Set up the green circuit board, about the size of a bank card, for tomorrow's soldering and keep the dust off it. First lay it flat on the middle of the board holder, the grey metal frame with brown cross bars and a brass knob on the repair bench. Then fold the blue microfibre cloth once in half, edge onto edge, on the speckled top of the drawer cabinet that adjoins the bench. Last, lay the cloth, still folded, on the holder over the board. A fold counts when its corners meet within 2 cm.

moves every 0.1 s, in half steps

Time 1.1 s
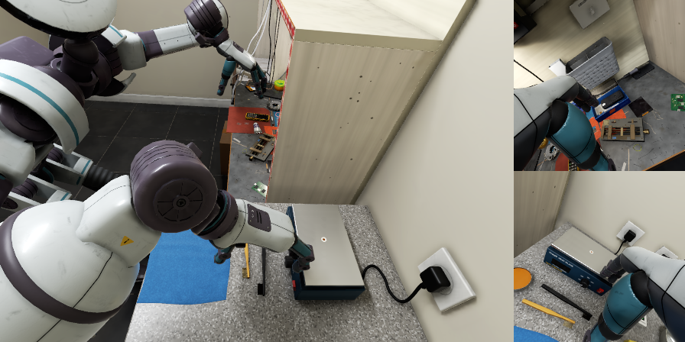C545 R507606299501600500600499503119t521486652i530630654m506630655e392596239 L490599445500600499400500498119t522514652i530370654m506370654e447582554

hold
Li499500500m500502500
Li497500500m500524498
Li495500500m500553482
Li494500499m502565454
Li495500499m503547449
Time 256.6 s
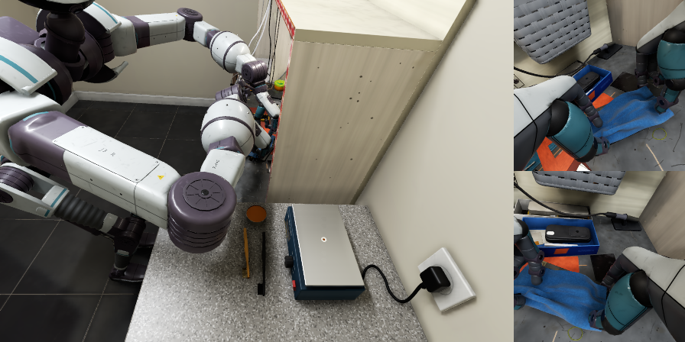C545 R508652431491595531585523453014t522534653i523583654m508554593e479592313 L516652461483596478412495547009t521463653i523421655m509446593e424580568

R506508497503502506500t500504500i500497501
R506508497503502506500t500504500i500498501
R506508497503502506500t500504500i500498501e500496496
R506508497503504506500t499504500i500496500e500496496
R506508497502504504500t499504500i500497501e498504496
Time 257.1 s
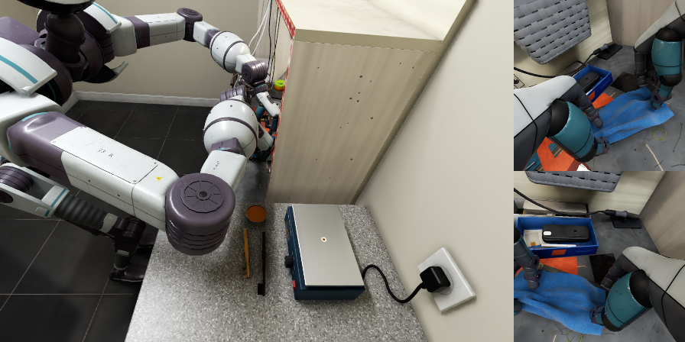C545 R509652430488594533583527451004t522540653i524575654m508554593e479592311 L516652461483596478412495547009t521463653i523421655m509446593e424580568

R504508498502504504500t500505500i500497501
R504508498502506504500t500505500i500497501 Li499498500
R504508498502508504500t500505500i500496501
R504508498500506504500t500505500i501496501
R504508498500506502500t500505500i501496500 Li499498500
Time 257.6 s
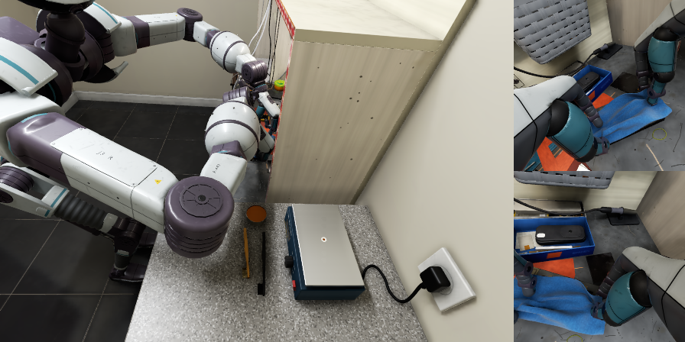C545 R510653429488593535580530448000t521545654i525565655m508554593e478593311 L516652461483596478412495547009t521463653i523421655m509446593e424580568

R502508500498504498500t500507499i501496499
R498508502491502489500t501512496i501491497m500500499
R496506504486500481500t502525491i503479491m500500496
R496506504488500485500t504536485i506468485
Rt504538484i505467483m500500496
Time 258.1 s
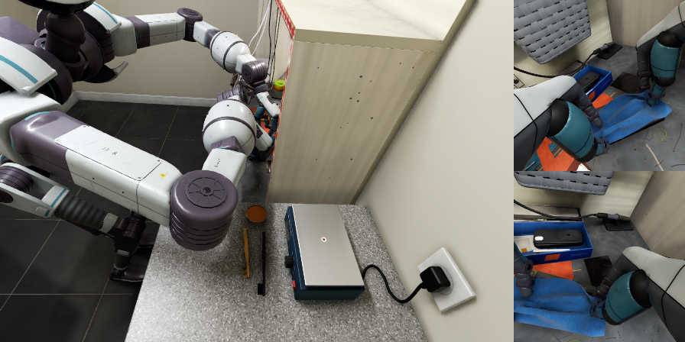C545 R510653429497596529581519445000t522545654i527563655m508554590e480592314 L516652461483596478412495547009t521463653i523421655m509446593e424580567

Rm500500496
R500504500t504539483i506468483m500500496
Rm500500496
Rm500500496
Rt505538484m500500496
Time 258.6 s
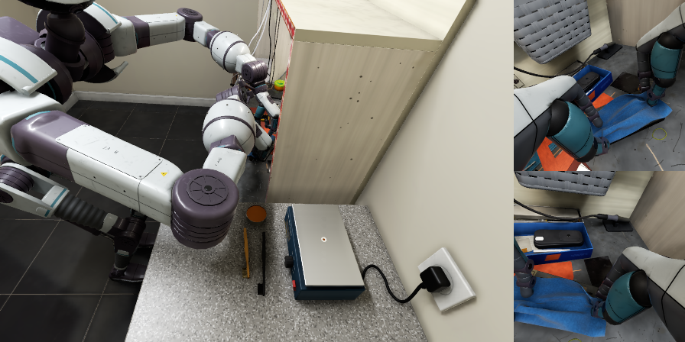C545 R510653430498596529581518445000t521546654i525563655m508554583e480592315 L516652461483596478412495547009t521463653i523421655m509446593e424580568

Rm500500496
Rm500501497
hold
hold
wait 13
R500506500495498494500t504533486i505472486m500500501
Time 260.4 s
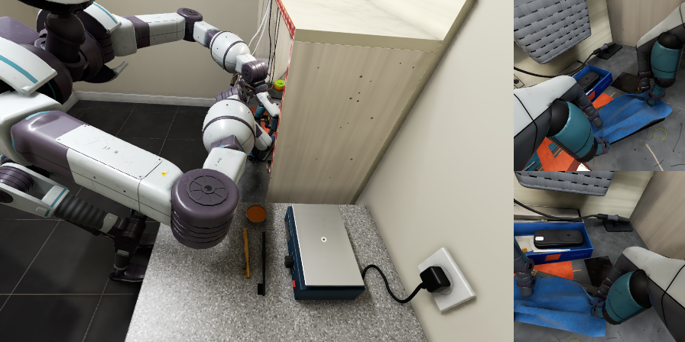C545 R510653430498596529581518445000t521546654i525563655m508555579e480592315 L516652461483596478412495547009t521463653i523421655m509446593e424580568

R498506502492494487500t502513494i501494497m500499506
R496506504491494487500t501490499i498517500m500500507
R494506505493494489500t500481499i496525500m500498510e508486513
R496506504493494491500t500479500i496526500m500500509
R496506502495494492500t500487500i497524500m500500503
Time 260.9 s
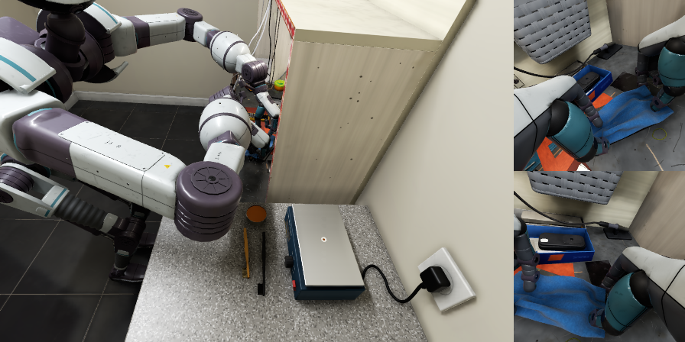C545 R510653430507597523585506448017t521530653i523581654m508554591e481589318 L516652461483596478412495547009t521463653i523421655m509446593e424580568

R496508502498494496500t500497500i497518500m500501502
R496508502498496498500i498513500
Rt500505500
R496506504500498500500t500510499i500496501m500500499
Rt501517497i502485499m500500496
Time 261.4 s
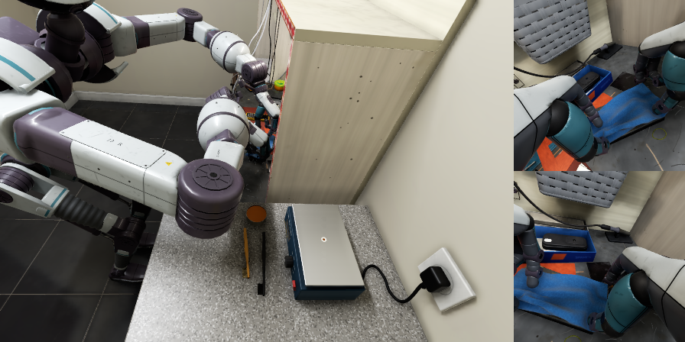C545 R509653431509597521587502451023t521531653i521595653m508555592e482589319 L515652461483596478412495547009t521463653i523421655m509446593e424580568

R496506502500498502500t502524493i503474496
Rt502520494i503477495m500500496
R496504504500498502500t501508498i501491498m500500496
R496500502t499497503i499504502m500500496
R496500502t498491504i498510503m500500496
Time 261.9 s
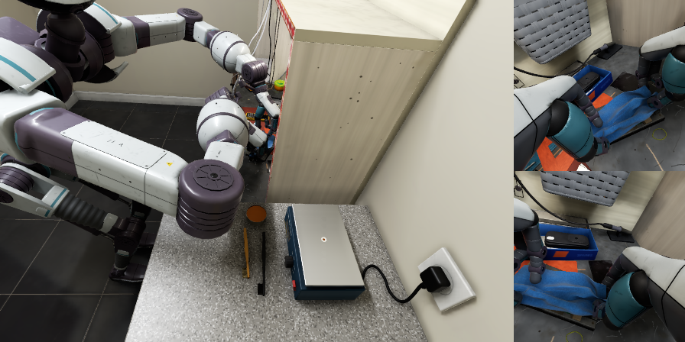C545 R508654431508597521588503452000t523551649i524574651m509555585e482589319 L516652461483596478412495547009t521463653i523421655m509446593e424580568

Rt499491504m500500496
Rt499495502i499506502m500500498
Rm500500501
Rm500500502
Rt500499500m500500503
Ri499503501m500500503
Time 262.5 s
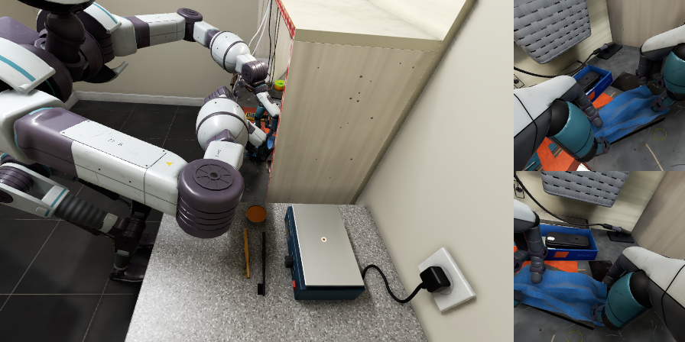C545 R508653431508597521588503452004t522543652i523580653m509554584e482589319 L516652461483596478412495547009t521463653i523421655m509446593e424580568

Rt500498501m500500503
R500504500500500498500i499504501m500500503
R498504500495500492500m500500503
R498502502490502485500m500500503
R498500502490502481500
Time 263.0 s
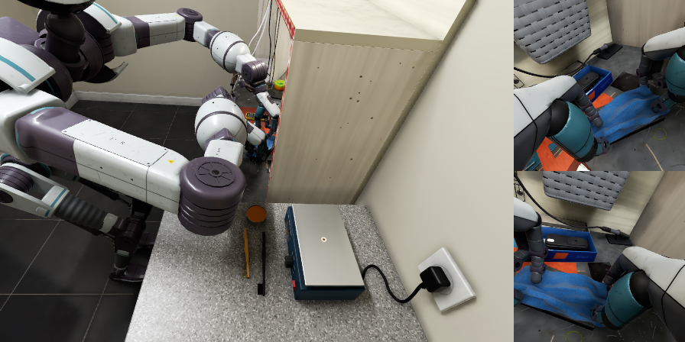C545 R508653431514597518587497451007t522542653i523584654m509554589e483589321 L516652461483596478412495547009t521463653i523421655m509446593e424580568

R496500502490500483500m500500502
R496500502490500485500
R498500502492500487500t499499500
R502498500495500491500t499492500i499504500m500500501 Li499498501
R504500498495500494500t499482500i499511500m500500502
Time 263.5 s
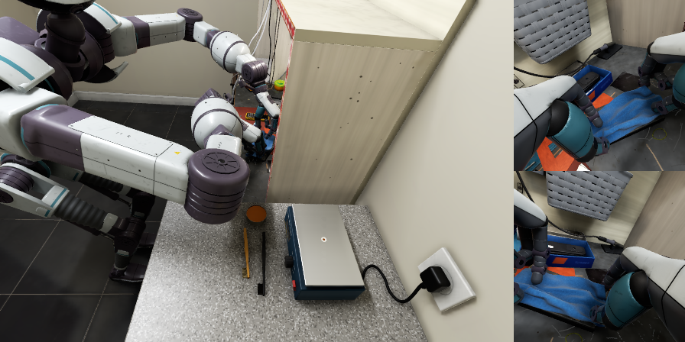C545 R507652432526596512586483452009t522540653i523585655m509554591e484588326 L516652461483596478412495547009t521463653i523421655m509446593e424580568

R504500498498500496500t500478500i499513500
R506500499498500496500t500481500e502490504
R506502497t500484500
R506504497t499488500
R506504497500500502500t499491500
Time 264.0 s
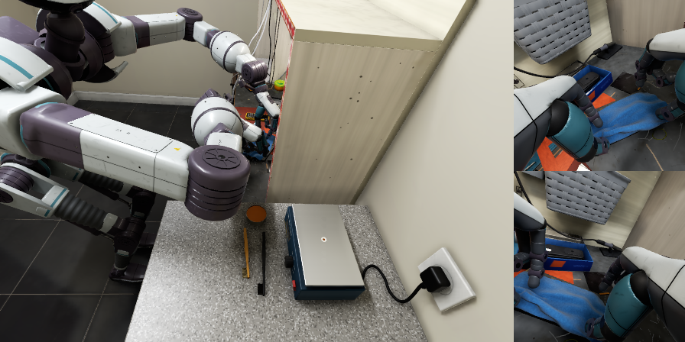C545 R509651431528595510586480452037t522518653i522598654m509554592e484586327 L516652461483596478412495547009t521463653i523421655m509446593e424580568

Rt499492500
hold
Rt499497500 Li499498500
R502504500
R502502500500500500500t499502501
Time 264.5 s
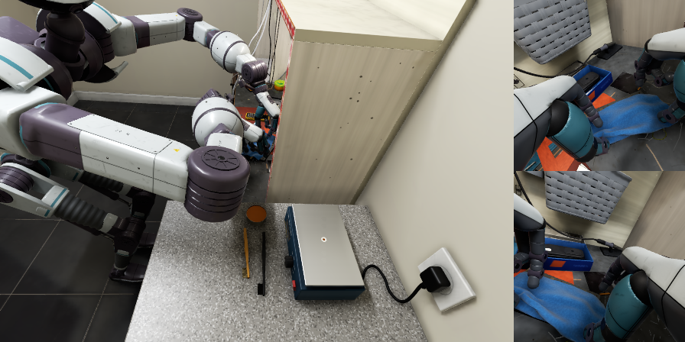C545 R509651431527596511586481452044t522511653i522598654m509554592e484586326 L516652461483596478412495547009t521463653i523421655m509446593e424580568

R502496498t500503501i500498500
R502474496t500508500i500494500
R501458494500496500500t500511500i501491500e500470484 Li499498500
R500462486500484502500t500512500i501490500e493460458
R501476476500470504500t500511500i501495500
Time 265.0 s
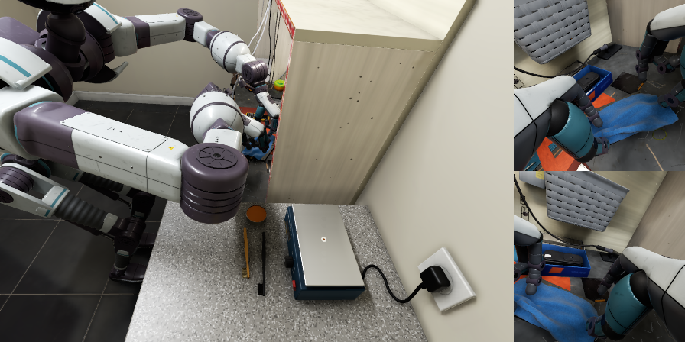C545 R509644428525596513589482459026t521524653i522587655m509554592e484581322 L516652461483596478412495547009t521463653i523421655m509446593e424580568

R500486468503464506500t500510500i500496500
R500488466502462504500t500499500i500499500
R502492466502462502500t500507498i501489498m500500498e460476408
R502494466504464498500t500501500i500499500m500500501e456478410
R500498468505466489500t500501500i500501500m500500501
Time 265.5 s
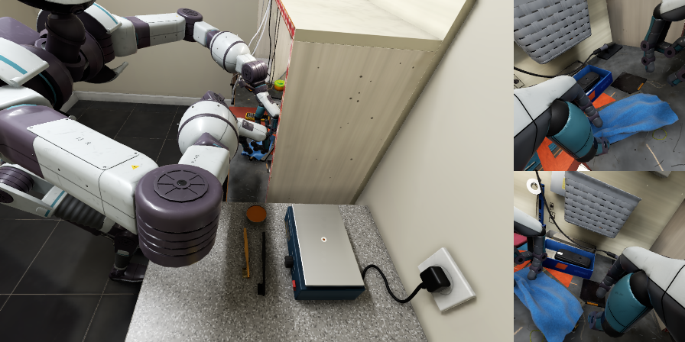C545 R509642420520596521598482490016t521532653i523582654m509554592e475575300 L516652461483596478412495547009t521463653i523421655m509446593e424580568

R498502468504466481500t501511498i501492498m500500499
R499506470504466479500t500501500i500500501m499500500
R499508470504468479500t500503500i500498500e448508429
R501508470504468479500t499496501i499505501m500500501
R501508470504470479500
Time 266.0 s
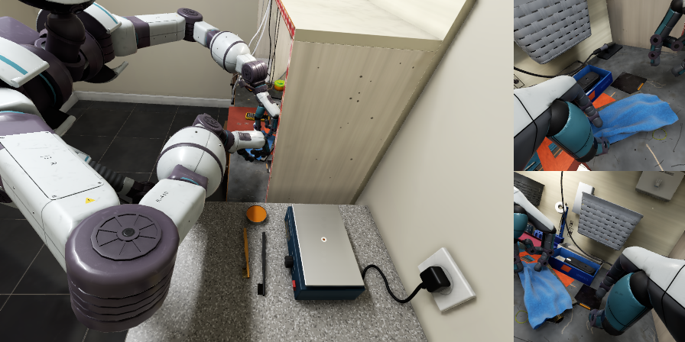C545 R510643413530591529592464518013t521534653i523581654m508554593e462576281 L516652461483596478412495547009t521463653i523421655m509446593e424580568

R499508474504476483500
R498506482503482488500
R499504492
hold
hold
R502500500
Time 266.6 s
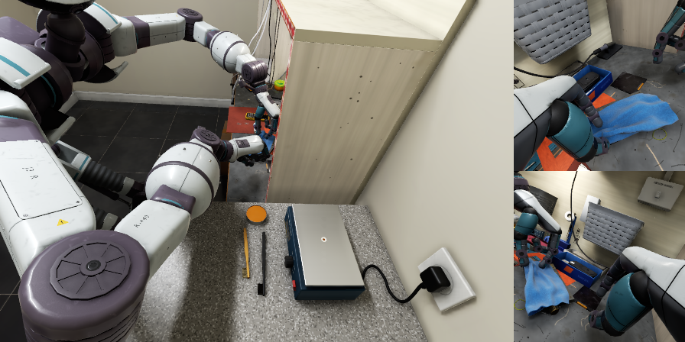C545 R509644410533588533587458526015t521533653i523583654m509554593e455579273 L516652461483596478412495547009t521463653i523421655m509446593e424580568

hold
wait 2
R502500502
hold
hold
R502500500499500492500e502502504
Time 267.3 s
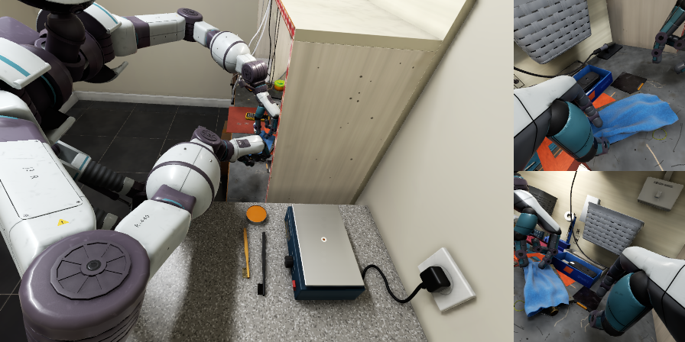C545 R510644410534588533586457526015t521533653i523583654m509554593e455579273 L516652461483596478412495547009t521463653i523421655m509446593e424580568

R502502502496500484500
R502504504496502478500
R505506506495504474500
R507506505495504470500
R507506505494502468500e510532517
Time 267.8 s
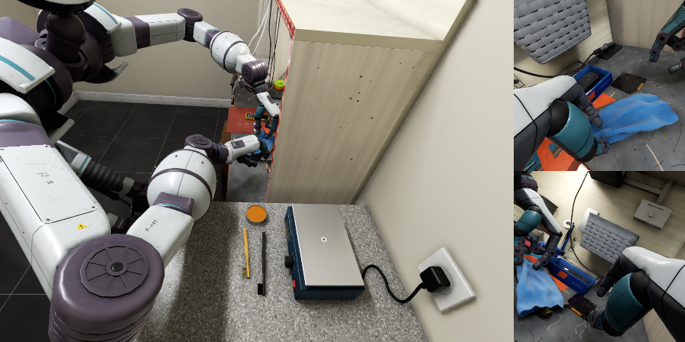C545 R511644411553580529576441527015t521533653i523583654m509554593e456586275 L516652461483596478412495547009t521463653i523421655m509446593e424580568

R507508505493502469500
R507508505493502471500
R505508506495502476500
R504504504498502482500
hold
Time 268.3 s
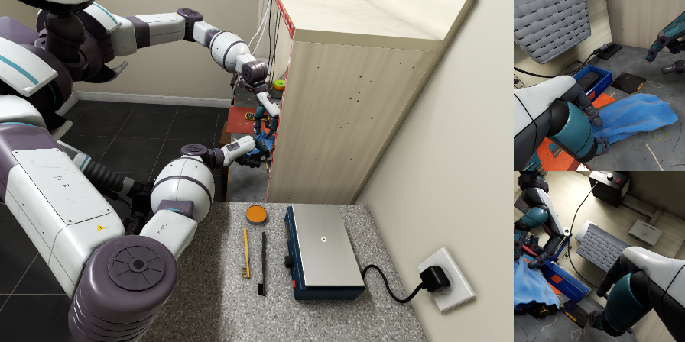C545 R513644411567570525564428529015t521533653i523583654m509554593e458593279 L516652461483596478412495547009t521463653i523421655m509446593e424580568

R500502500500500500500 L502500500i500498501
hold
L502502500
hold
Li499500500
R502498500500500500500
R502490500
R500484500 Li500500499
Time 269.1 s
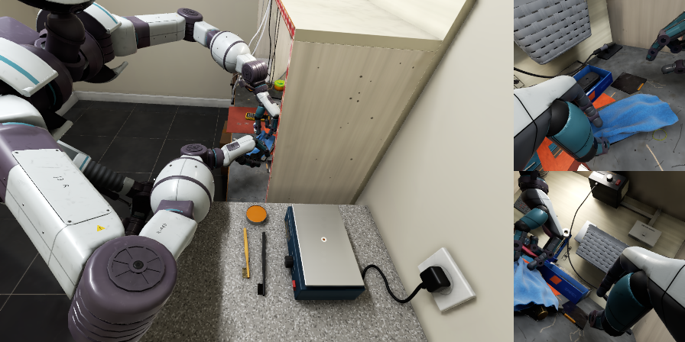C545 R513643411568569525563428529015t521533653i523583654m509554593e458592279 L516652461483596478412495547009t521463653i523420655m509446593e424580567

R500484500
hold
hold
hold
hold
R498494500501500508500t500497500i499503500 L500494500
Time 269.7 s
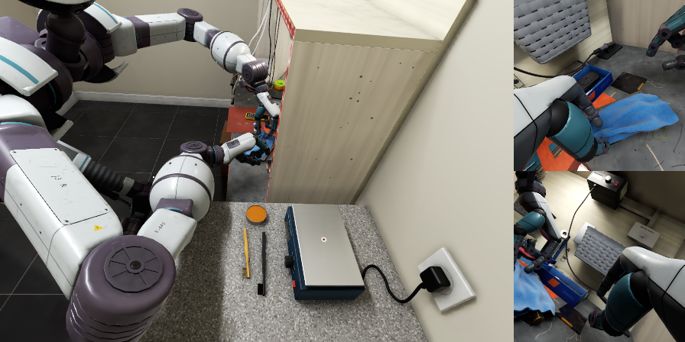C545 R513641411568569525563428529015t521533653i523583654m509554593e458592278 L516652461482596478412494547009t521463653i523421654m509446593e424580567

R496488498500500518500t500494500i499507500 L498486500t500503500i499497501
R494480497501500526500t500491500i499509500 L500478500t500506500i499493500
R489480495502500532500t500489500i499510500e499448490 L500472500t500509500i499491500
R487476495502500534500t500489500i499511500e499442490 L500460500t500511500i499490500
R485472496502500536500t500488500i499511500e497440490 L496448502t500511500i499490500
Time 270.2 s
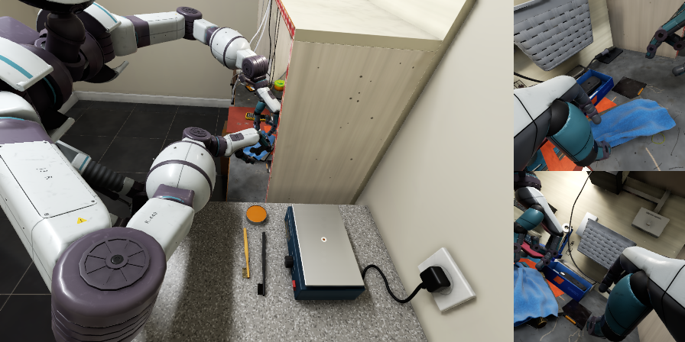C545 R511637411550583526578444528034t521521653i521596654m509554593e457582276 L516646461483596478412495547023t521472653i522411655m509446593e423578568

R478468498506502536500t500489500i500511500e495448491 L491436507t500511500i499490500
R472464499507504531500t500489500i500511500e495452492 L484428516t500511500i499489500
R472470499507504525500t500489500i500511500 L473422527t501512500i500489500
R480478498504504520500t500489500i500510500 L466426536t500512500i500489500
R490488499501502512500t500489500i500510500 L469436532t500511500i500489500
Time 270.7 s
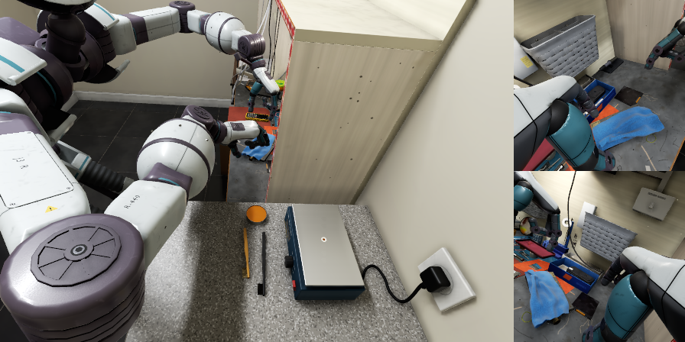C545 R504630410529591530591464523061t521503653i521614655m509554593e456571274 L510627466483596479412495547050t521490653i521394655m509446593e415572572

Rt500489500i500510500 L477456525t500511500i500489500e466482516
Rt501489499i501509499 L489476513t500511500i500490500
Rt501491499i501508498 Lt500511500i500491500
L500500500t500510499i500490499
R500500498 Lt500509498i500491498
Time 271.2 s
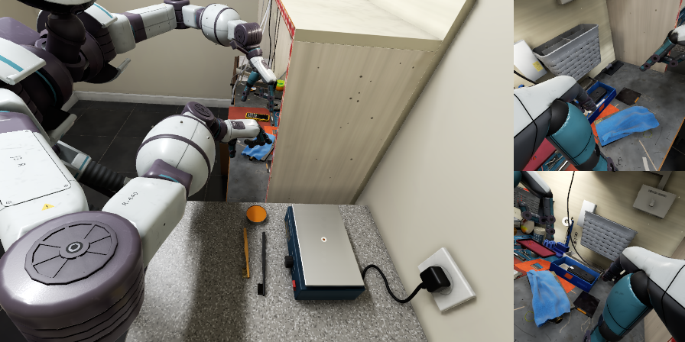C545 R503630410527592530591466523082t522487652i522625654m509554593e456570274 L507621470483596479412494547077t521508653i521376654m509446593e411570574

hold
R500500500
hold
hold
hold
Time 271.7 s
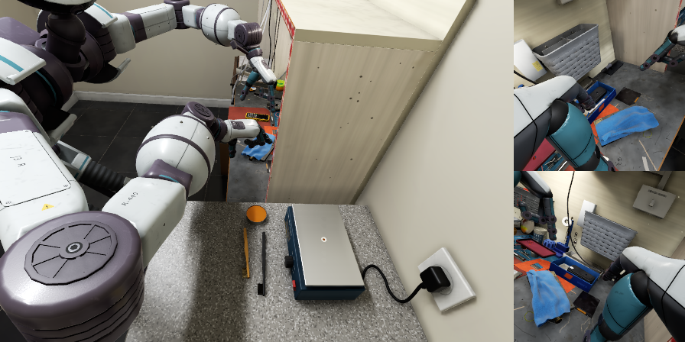C545 R503630410527592530591466523083t522486652i522626654m509554593e456570274 L507621470482596479412494547085t521513652i521370653m509446593e411570574

hold
hold
hold
hold
hold
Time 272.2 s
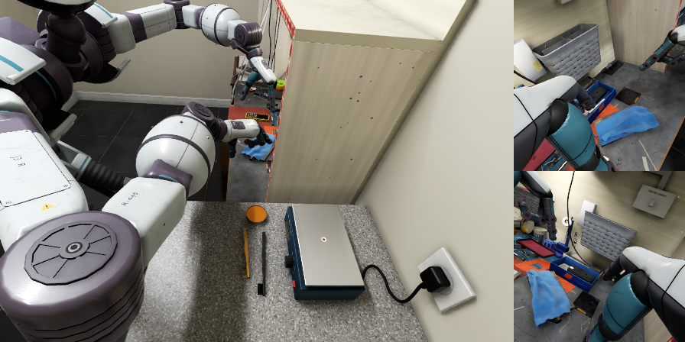C545 R503630410527592530591466523083t522486652i522626654m509554593e456570274 L507621470482596479412494547085t521513652i521370653m509446593e411570574

hold
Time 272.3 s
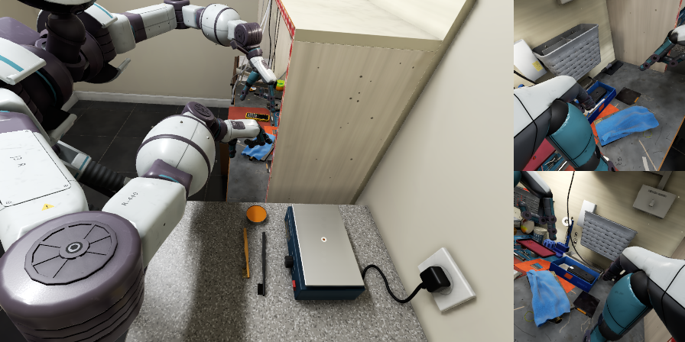C545 R503630410527592530591466523083t522486652i522626654m509554593e456570274 L507621470482596479412494547085t521513652i521370653m509446593e411570574

hold
hold
hold
hold
hold
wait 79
done
